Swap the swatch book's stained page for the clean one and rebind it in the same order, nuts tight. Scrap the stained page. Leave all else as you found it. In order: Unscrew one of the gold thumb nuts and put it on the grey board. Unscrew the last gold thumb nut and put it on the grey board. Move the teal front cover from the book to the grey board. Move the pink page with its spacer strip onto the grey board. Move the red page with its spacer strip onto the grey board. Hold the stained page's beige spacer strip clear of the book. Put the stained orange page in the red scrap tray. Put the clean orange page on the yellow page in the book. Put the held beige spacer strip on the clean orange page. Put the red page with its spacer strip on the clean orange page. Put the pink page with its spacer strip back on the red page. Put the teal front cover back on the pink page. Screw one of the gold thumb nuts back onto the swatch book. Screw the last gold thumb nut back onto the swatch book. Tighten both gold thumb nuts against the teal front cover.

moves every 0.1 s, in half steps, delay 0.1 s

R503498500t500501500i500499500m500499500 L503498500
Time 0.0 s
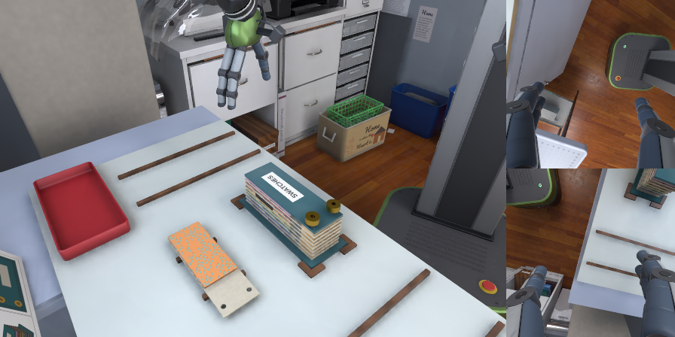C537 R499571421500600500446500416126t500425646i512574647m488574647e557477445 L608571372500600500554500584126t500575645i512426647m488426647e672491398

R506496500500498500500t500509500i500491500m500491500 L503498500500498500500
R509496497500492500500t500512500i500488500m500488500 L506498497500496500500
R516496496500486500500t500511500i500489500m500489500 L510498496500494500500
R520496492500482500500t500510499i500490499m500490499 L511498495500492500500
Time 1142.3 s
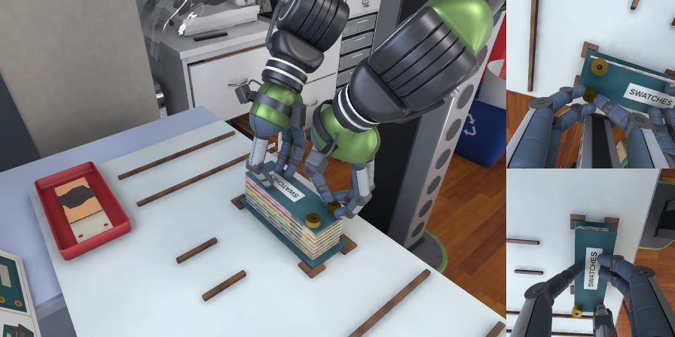C537 R510584365500600500569500572020t500481646i512518647m488518646e534495457 L531585349501600499428501570001t500512644i512486646m488501641e600501397

L504498499500538500500
L504498499500526500500
hold
hold
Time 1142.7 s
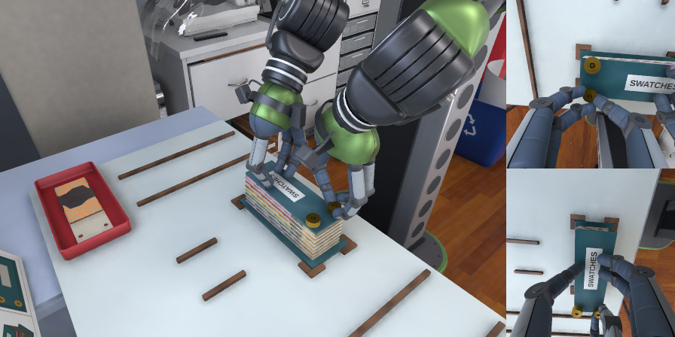C537 R510584365500600500569500572020t500481646i512518647m488518646e534495457 L531585349501600499443501582001t500512644i512486646m488501641e597501394

hold
hold
hold
hold
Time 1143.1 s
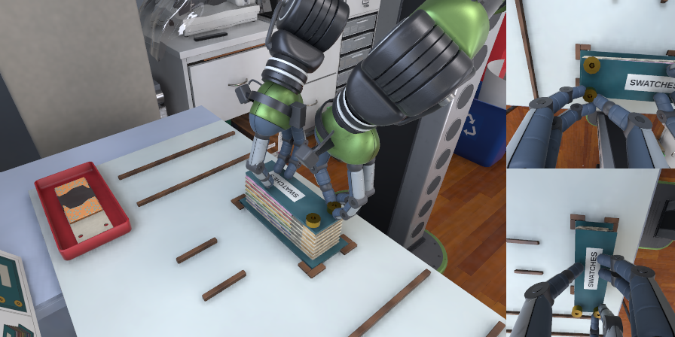C537 R510584365500600500569500572020t500481646i512518647m488518646e534495457 L531585349501600499444501583001t500512644i512486646m488501641e597501394

L501500499499514499500
L503500497499526499500
L503498497500536500500
L503498497500538500500
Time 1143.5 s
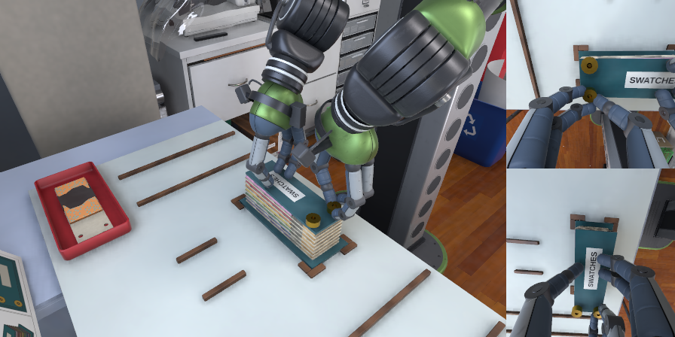C537 R510584365500600500569500572020t500481646i512518647m488518646e534495457 L531585348501600499452502588001t500512644i512485646m488502641e596501393

L503500497500540500500
L503498497500540500500
L503498497500540500500
L503498497500536500500
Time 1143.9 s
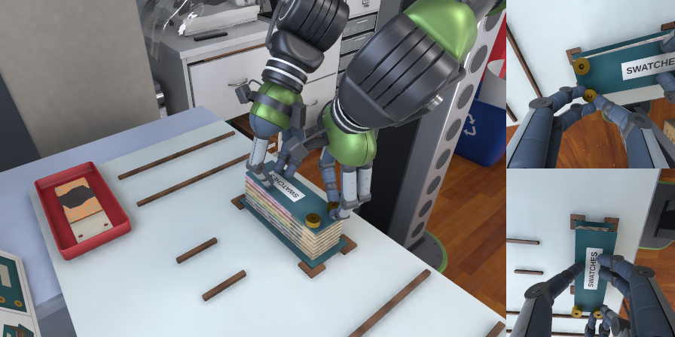C537 R510584365500600500569500572020t500481646i512518647m488518646e534495457 L531585348500600499474501596001t500512644i512485646m488502641e594500391

L503498497500526500500
hold
hold
hold
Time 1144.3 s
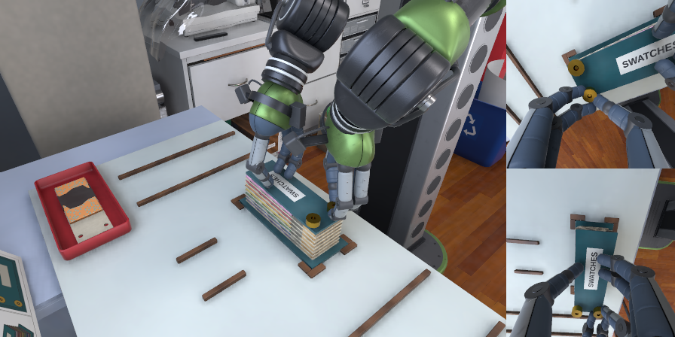C537 R510584365500600500569500572020t500481646i512518647m488518646e534495457 L531585348500600499487501599001t500512644i512485646m488502641e592500389

L501498501500500500500
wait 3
Lt500486494i500517493
Lt500494498i500508498
Lt500501500i500499500m500499500
Lt500502500i500498500m500498500
Lt500503500i500497500m500496501
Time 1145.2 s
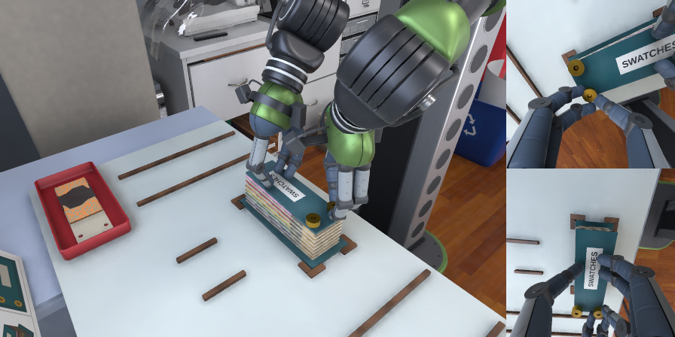C537 R510584365500600500569500572020t500481646i512518647m488518646e534495457 L531585348500600499487501599004t500513645i512483647m488501641e592500389

Lt500503500i500496500m500495501
Lt500507500i500494500m500486503
Lt500507501i500497500m500484504
Lm500485504
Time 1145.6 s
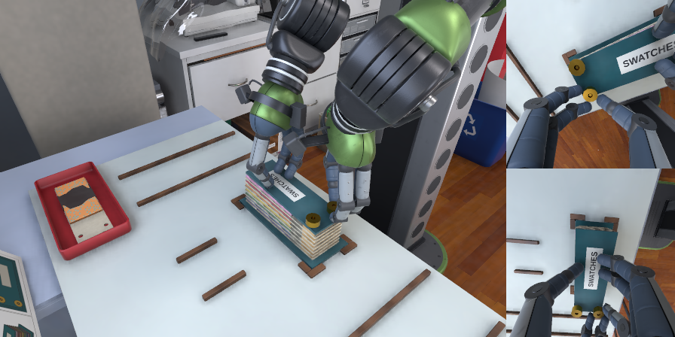C537 R510584365500600500569500572020t500481646i512518647m488518646e534495457 L532585348500600499487501599016t500519645i512479647m488492643e592500389

Lm500490503
hold
L501496501
L501494499m500498500
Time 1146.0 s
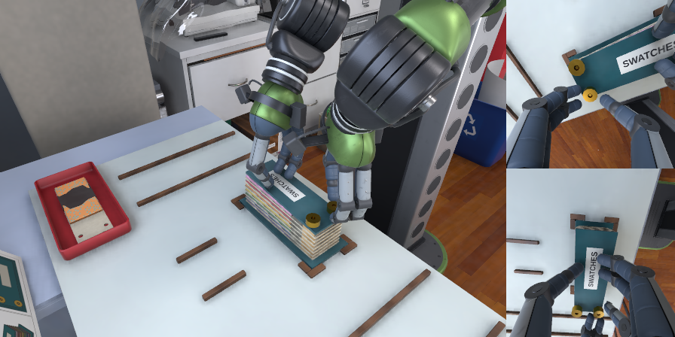C537 R510584365500600500569500572020t500481646i512518647m488518646e534495457 L532585348500600499487501599026t500522646i512478647m488480646e592500389

L501494501499484499500
L500496503499464499500
L500498506500448500500
L499498504500440500500
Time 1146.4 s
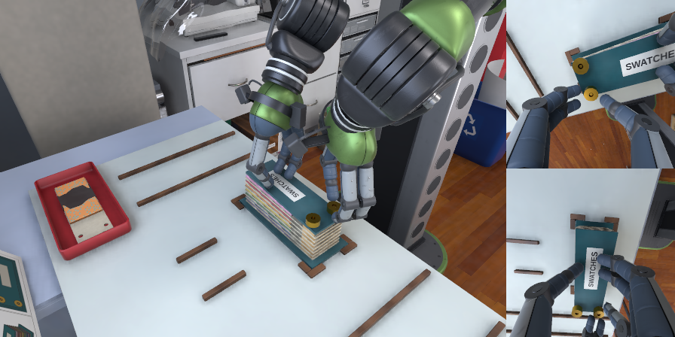C537 R510584365500600500569500572020t500481646i512518647m488518646e534495457 L532585348501600498475502597027t500522646i512478647m488478646e593500390

L500498506500438500500
L499498504500438500500
L499498504499440501500
L499498504499440501500
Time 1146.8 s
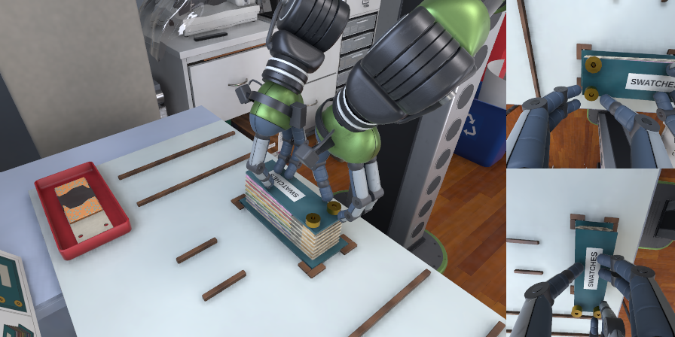C537 R510584365500600500569500572020t500481646i512518647m488518646e534495457 L531584348502600499440502580027t500522646i512478647m488478646e597501394

L499498504499440501500
L497498506499442501500
L499500504499456501500
L499504504
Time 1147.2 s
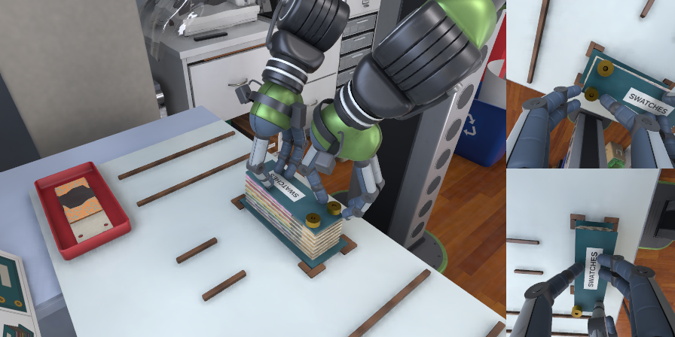C537 R510584365500600500569500572020t500481646i512518647m488518646e534495457 L531584349502600499416502554027t500522646i512478647m488478646e601501398

hold
hold
hold
L501500501
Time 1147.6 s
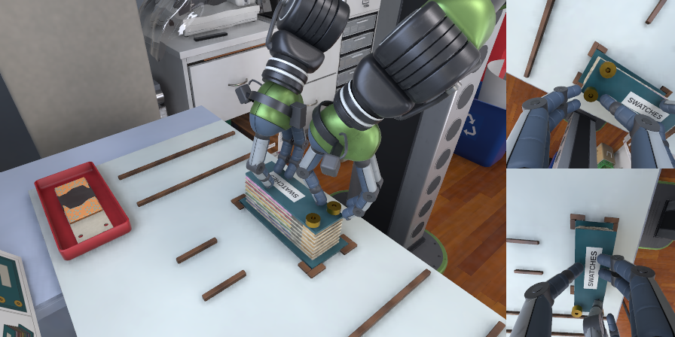C537 R510584365500600500569500572020t500481646i512518647m488518646e534495457 L531585349501600499412502548027t500522646i512478647m488478646e602501399

hold
hold
hold
L500500500
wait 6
Lt500495500i500506500m500504500
hold
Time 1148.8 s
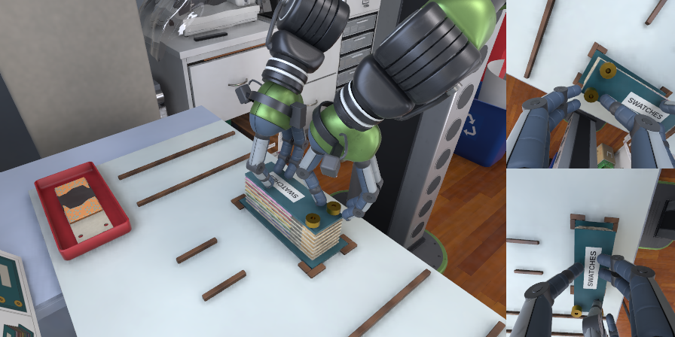C537 R510584365500600500569500572020t500481646i512518647m488518646e534495457 L531585348501600499413501548027t500522646i512478647m488478646e602501399

Lt500495500i500506500m500504500
Lt500495500i500506500m500504500
Lt500495500i500506500m500504500
Lt500495500i500506500m500504500
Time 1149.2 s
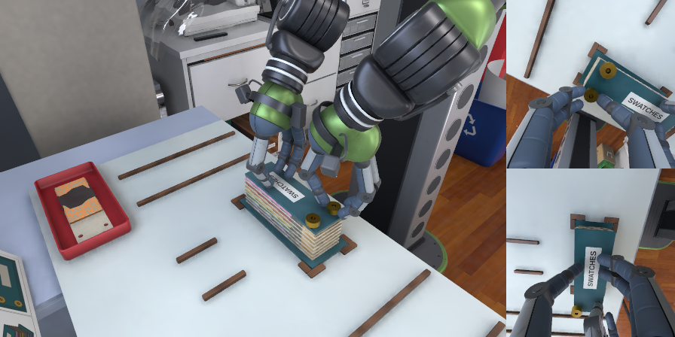C537 R510584365500600500569500572020t500481646i512518647m488518646e534495457 L531585348501600499413501548015t500516646i512485647m488483646e602501399

Lt500500499i500501499m500504500
Lm500504500
Lt500498499i500503499m500500499
Lt500493498i500507498m500503498
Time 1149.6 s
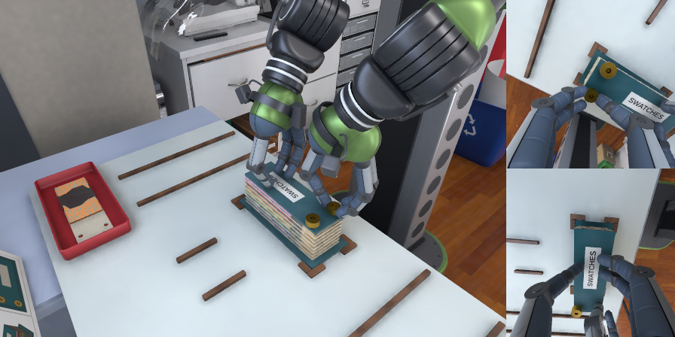C537 R510584365500600500569500572020t500481646i512518647m488518646e534495457 L531585348501600499413502548010t500515645i512487646m488488646e602501399

Lt500488496i500510497m500506497
Lt500487495i500511496m500507498
Li500511496
hold
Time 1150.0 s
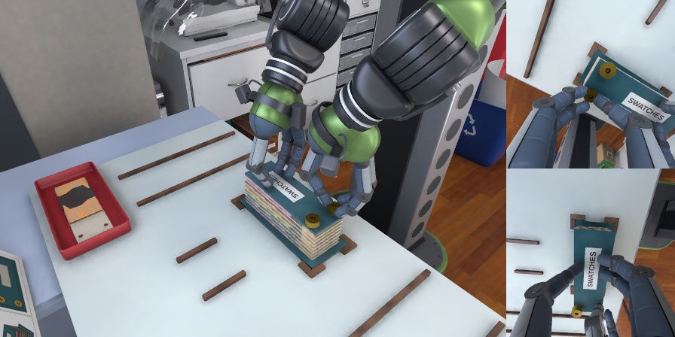C537 R510584365500600500569500572020t500481646i512518647m488518646e534495457 L530585349501600499413502548004t500512644i512488647m488493644e602501399

Li500512495
hold
Lt500486494i500515494m500503499
Lt500482491i500518492m500506497
L501498501500504500500
L503498500500518500500t500482491i500519492m500504498
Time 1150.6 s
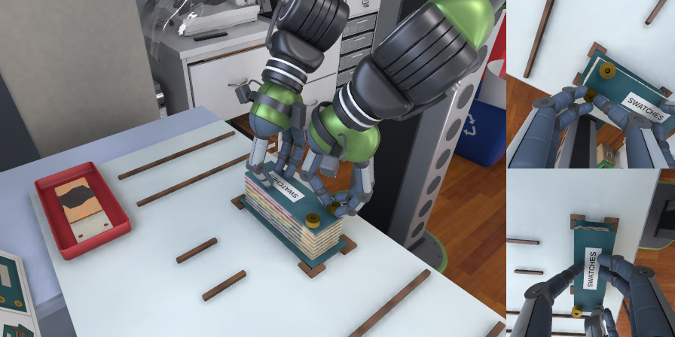C537 R510584365500600500569500572020t500481646i512518647m488518646e534495457 L530585349501600499413502548000t500511644i512488647m488499642e602501399

L503498500500532500500
L504498499500540500500i500520491
L504498499500544500500
L504498499500544500500
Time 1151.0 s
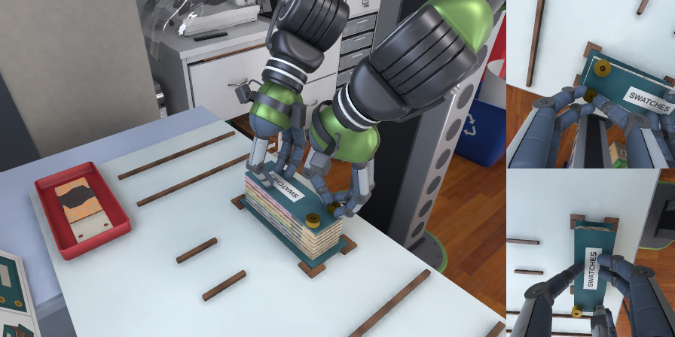C537 R510584365500600500569500572020t500481646i512518647m488518646e534495457 L530585349501600499423502563000t500511644i512488647m488500641e601501398

L506498500501546499500
L507498499501544499500
L507500499501544499500t500482491i500517492
L510504499500544497500t500485493
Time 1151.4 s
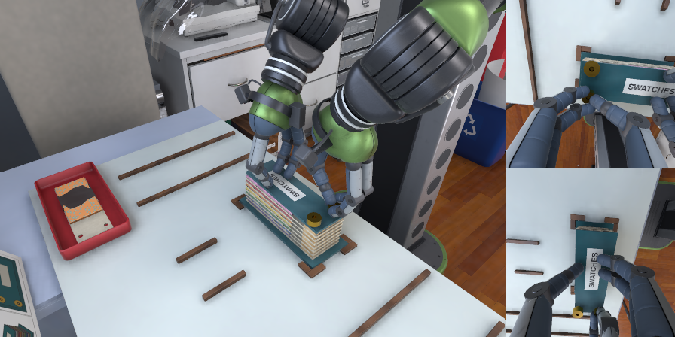C537 R510584365500600500569500572020t500481646i512518647m488518646e534495457 L530584348500600499443501582000t500506642i512490647m488501641e597501394

L510506496499544499500i500518491m500502499
L511508492499544499500
L511508492499544499500
L511508492497544497500
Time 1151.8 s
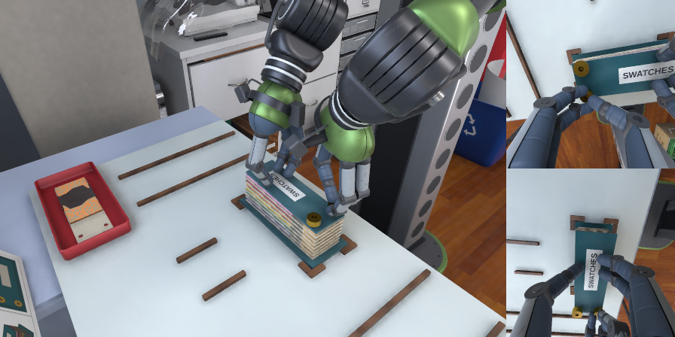C537 R510583365500600500569500572020t500481646i512518647m488518646e534495457 L530584349499600500466500594000t500505640i512487648m488499642e594500391

L511508492497540497500
L510508493497528497500
Lt500488495
Li500517492m500499500
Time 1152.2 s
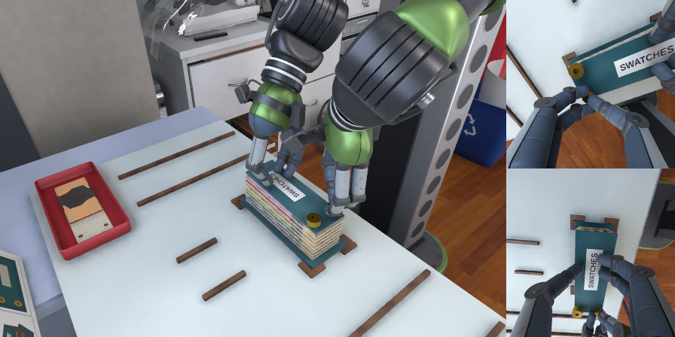C537 R510584365500600500569500572020t500481646i512518647m488518646e534495457 L530584348499600500487500599000t500505641i512489647m488502641e591500388

Lt500490496i500516493m500498501
hold
Lt500491497i500515494m500497502
Lt500499500i500507496m500491503
L509506497t500511503i500496498m500482505
Lt500517504i500489499m500477506
Lt500518504i500488500m500477506
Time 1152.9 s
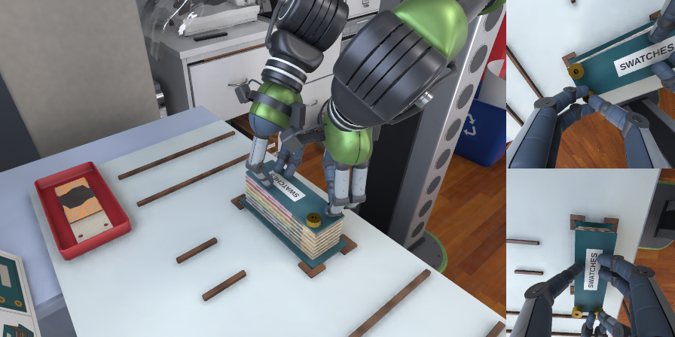C537 R510584365500600500569500572020t500481646i512518647m488518646e534495457 L530584348500600499488501599000t500507642i512489646m488499641e591500388

Lt500518504
Lt500519505i500497501m500496501
L506506509t500519505i500499500
Lt500520505m500501500
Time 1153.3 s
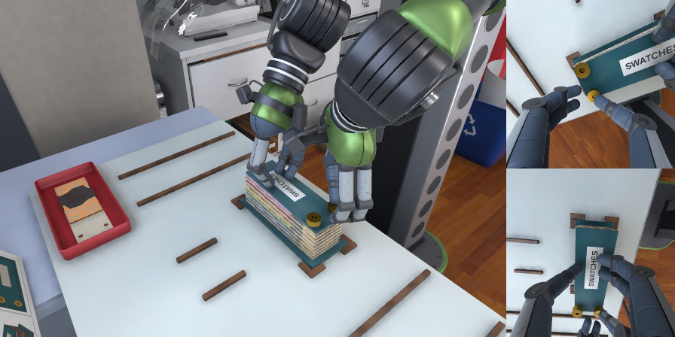C537 R510584364500600500569500572020t500481646i512518647m488518646e534495457 L531584346500600498488502599019t500514642i512478647m488477647e591500388

Lt500519504
L500500503t500499500
Lt500491499
hold
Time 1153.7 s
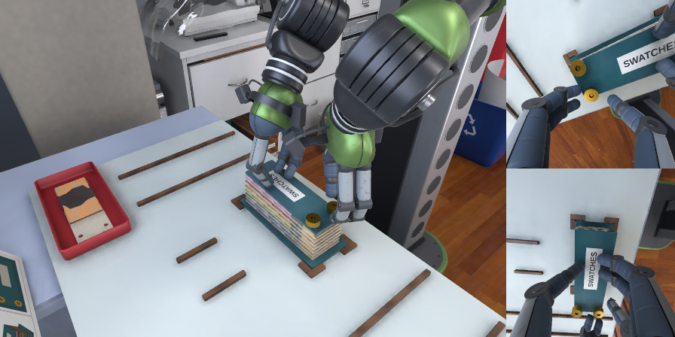C537 R510584365500600500569500572020t500481646i512518647m488518646e534495457 L531585347500600499488501599038t500533647i512478646m488478647e591500388

L500498503t500494499
hold
hold
hold
L500496503500484500500
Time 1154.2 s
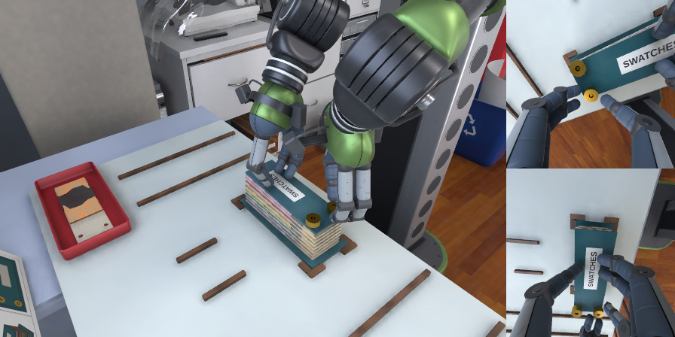C537 R510584365500600500569500572020t500481646i512518647m488518646e534495457 L531585348500600499488502599028t500523646i512478646m488478647e591500389

L500494503500470500500
L501496504500460500500
L500498506500458500500
L499498504500456500500
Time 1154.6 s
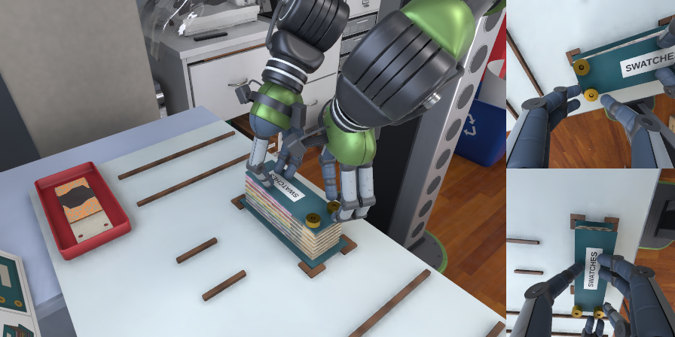C537 R510584365500600500569500572020t500481646i512518647m488518646e534495457 L531584348501600499474501597028t500523646i512478646m488478647e593500390

L499498504500456500500
L499498504499456501500
L499498504499456501500
L500500506499458501500
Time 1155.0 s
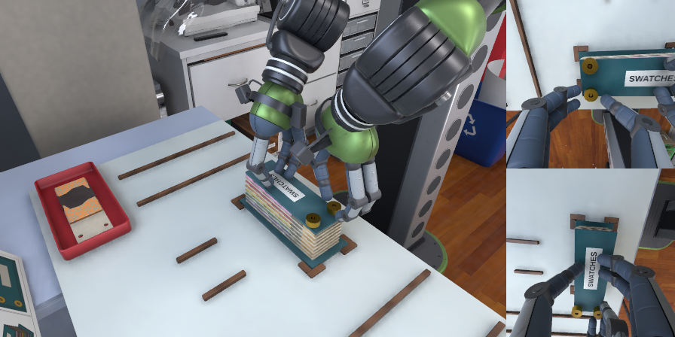C537 R510584365500600500569500572020t500481646i512518647m488518646e534495457 L531584348501600499449501586028t500523646i512478646m488478647e596501393

L499498504500458500500
L499498504500458500500
L500498503500456500500
L499500504499456501500
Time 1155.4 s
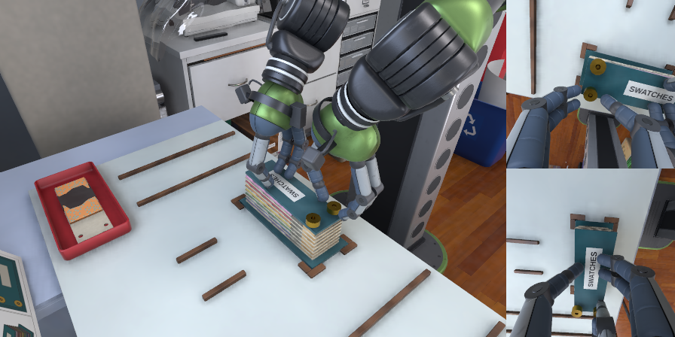C537 R510584365500600500569500572020t500481646i512518647m488518646e534495457 L531584348502600499428502569028t500523646i512478646m488478647e599501396

L499500504499456501500
L499498504499458501500
L497498503499458501500
L497498503500458500500
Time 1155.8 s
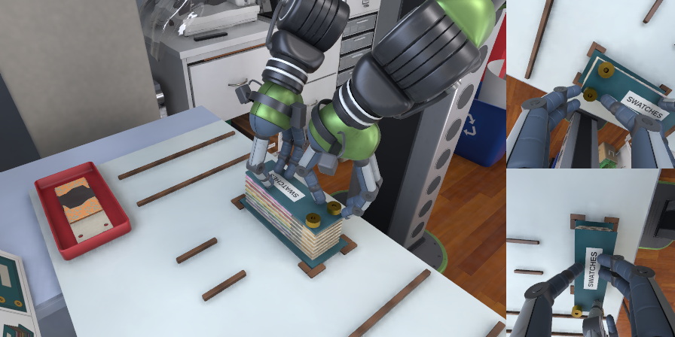C537 R510584365500600500569500572020t500481646i512518647m488518646e534495457 L530584349502600500412502547028t500523646i512478646m488478647e602501399

L497500503500458500500
L497498503500456500500
L499500504499460501500
L500502503499472501500
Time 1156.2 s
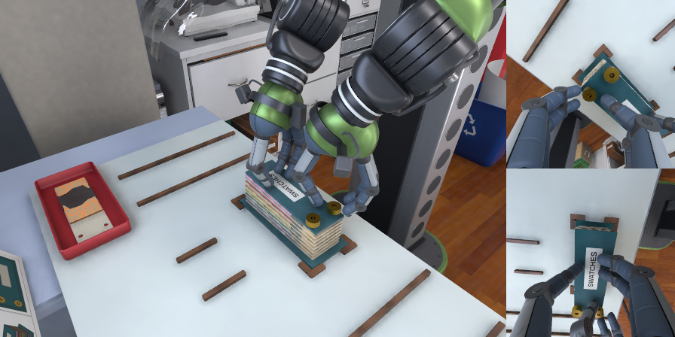C537 R510584365500600500569500572020t500481646i512518647m488518646e534495457 L530584349502600501403502523028t500523646i512478646m488478647e605501402

L500504503
hold
hold
L501500501499500499500
